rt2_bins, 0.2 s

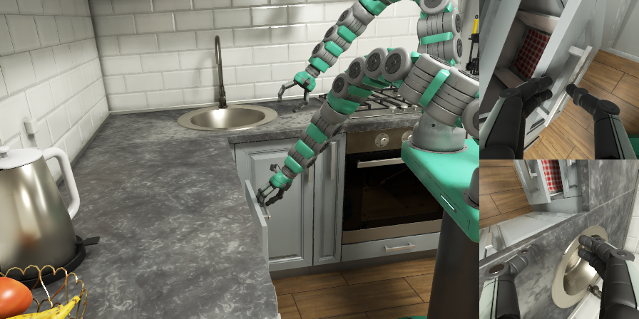R 559 -464 972, 61 2 -79, 79 2 61, 60, tips 0 -39 146, 12 38 147, -12 37 146. L 657 -198 653, 59 -6 -81, -67 -59 -44, 20, tips 0 19 146, 12 -18 146, -12 -18 147. Camera 598 1085 1324, 11 -93 -36, -99 -9 -6

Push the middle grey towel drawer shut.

0 128 128 128 128 128 128 134 128 128 128 128 128 128 128 128 128 157 135 128 127 114 128 207 128 128 128 128 128 128 128 128 128
